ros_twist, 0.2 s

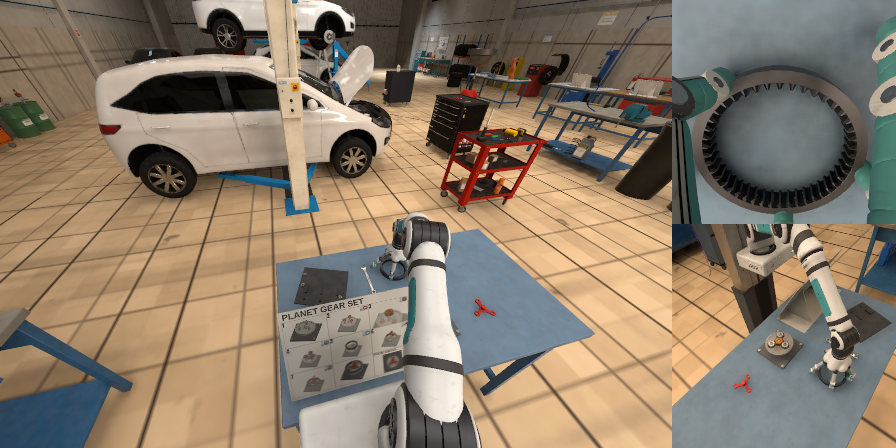R 674 -274 18, 0 0 -100, 84 -54 0, 118, tips 0 -68 147, 98 -32 141, 40 51 146, -41 55 147, -96 -31 142. Base. Camera 28 165 883, 76 -18 -63, -23 -97 0

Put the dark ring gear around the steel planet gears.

twist: {linear: {x: 0.001, y: -0.003, z: 0.047}, angular: {x: 0.00, y: 0.00, z: 0.00}}
gripper: {position: 0.103}
thumb: {thumb_x: 0.000, thumb_y: 0.005, thumb_z: -0.002}
index: {index_x: 0.000, index_y: -0.002, index_z: -0.003}
middle: {middle_x: -0.003, middle_y: -0.005, middle_z: -0.001}
ring: {ring_x: 0.001, ring_y: -0.005, ring_z: -0.003}
little: {little_x: 0.000, little_y: 0.000, little_z: 0.000}
cmd_vel: {linear: {x: 0.000, y: 0.000}, angular: {z: 0.00}}
